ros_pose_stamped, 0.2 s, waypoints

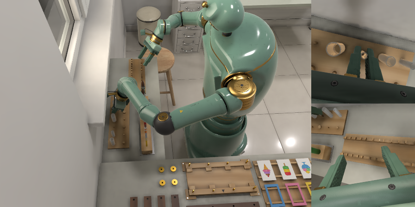R 481 -184 876, 57 34 -75, 34 -92 -17, 66. L 646 72 779, 42 0 -91, 1 -100 0, 10. Base. Camera 483 788 1809, -4 -58 -81, -100 7 0
right_pose: {position: {x: 0.4807, y: -0.1836, z: 0.8759}, orientation: {x: -0.925, y: -0.137, z: -0.327, w: 0.138}}
right_gripper: {position: 0.0665}
left_pose: {position: {x: 0.6464, y: 0.0720, z: 0.7795}, orientation: {x: 0.976, y: 0.003, z: 0.217, w: 0.000}}
left_gripper: {position: 0.0101}
base: {forward: 0.0000, left: 0.0000, turn_left: 0.000}

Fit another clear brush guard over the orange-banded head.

right_pose: {position: {x: 0.4806, y: -0.1837, z: 0.8761}, orientation: {x: -0.925, y: -0.137, z: -0.328, w: 0.137}}
left_pose: {position: {x: 0.6241, y: 0.0732, z: 0.8026}, orientation: {x: 0.976, y: 0.003, z: 0.216, w: -0.001}}
left_gripper: {position: 0.0000}
base: {forward: 0.0000, left: 0.0001, turn_left: 0.000}
